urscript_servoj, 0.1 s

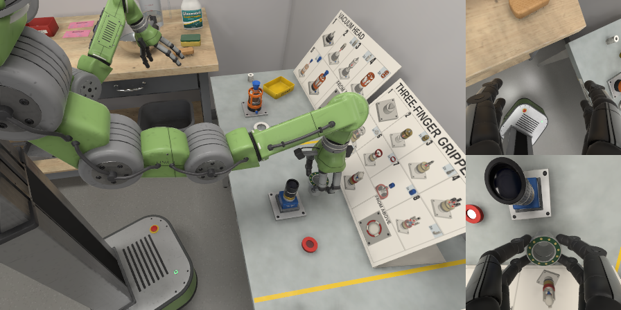R joints 19 24 36 45 132 132 51, 590 -372 75, 0 0 -100, 47 88 0, 37, tips 19 -25 146, 18 28 146, -18 29 146, -18 -28 146. L joints 30 -20 55 93 137 142 -129, 458 353 138, 35 -3 -94, 59 -77 24, 126, tips 18 74 147, 18 -74 147, -18 -74 147, -18 74 147. Torso joints 755. Base. Camera 152 -595 690, 36 54 -76, 83 -56 0
servoj([0.3299, 0.4142, 0.6286, 0.7891, 2.2982, 2.3048, 0.8893]) # right
rq_move(179) # right
set_thumb([0.019, -0.025, 0.146]) # right
set_index([0.018, 0.028, 0.146]) # right
set_middle([-0.018, 0.029, 0.146]) # right
set_ring([-0.018, -0.028, 0.146]) # right
servoj([0.5157, -0.3574, 0.9647, 1.6227, 2.3843, 2.4816, -2.2594]) # left
rq_move(0) # left
set_thumb([0.018, 0.074, 0.147]) # left
set_index([0.018, -0.074, 0.147]) # left
set_middle([-0.018, -0.074, 0.147]) # left
set_ring([-0.018, 0.074, 0.147]) # left
set_torso([0.755])
set_base([0.000, 0.000, 0.0000])

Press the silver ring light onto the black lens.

servoj([0.3336, 0.3522, 0.8234, 0.7615, 2.1532, 2.5061, 0.7145]) # right
rq_move(209) # right
set_thumb([0.018, -0.003, 0.137]) # right
set_index([0.018, -0.005, 0.133]) # right
set_middle([-0.018, -0.005, 0.133]) # right
set_ring([-0.018, 0.005, 0.133]) # right
servoj([0.5166, -0.3584, 0.9640, 1.6238, 2.3855, 2.4811, -2.2596]) # left
set_base([0.000, 0.000, -0.0002])
